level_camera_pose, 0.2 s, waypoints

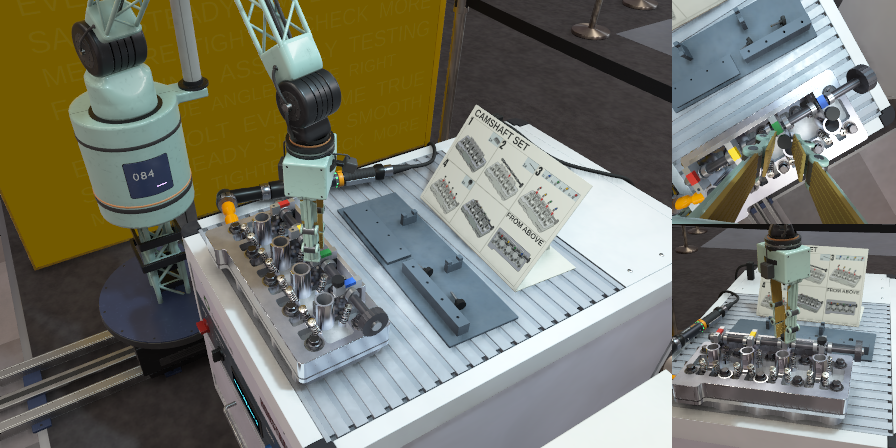R -47 799 918, 0 100 0, -16 0 -99, 32. Camera 995, 0 63 78, 100 0 0
R488700479500600500484500401032

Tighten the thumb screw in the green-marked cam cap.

R488700479500600500549500413032
